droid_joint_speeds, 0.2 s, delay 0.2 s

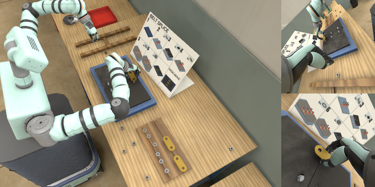R joints 107 39 -81 95 89 -95 115, 590 -7 917, 1 -1 -100, 100 -4 1, 29, tips 13 18 105, 18 60 105, 4 60 105. L joints 74 96 -43 112 145 -78 -7, 471 271 1004, -1 1 -100, -42 91 1, 0, tips 11 -40 102, 18 -37 104, 3 -41 105. Torso joints 156. Base. Camera 290 -717 1887, 25 50 -83, 90 -44 0

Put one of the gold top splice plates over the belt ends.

[-0.02, 0.02, 0.01, 0.03, -0.02, 0.02, -0.04, 0.82, 0.000, 0.000, 0.000, 0.000, 0.000, 0.000, 0.000, 0.000, 0.000, 0.00, 0.00, 0.00, 0.00, 0.00, 0.00, 0.00, 1.00, 0.000, 0.000, 0.000, 0.000, 0.000, 0.000, 0.000, 0.000, 0.000, 0.000, 0.000, 0.000, 0.00]
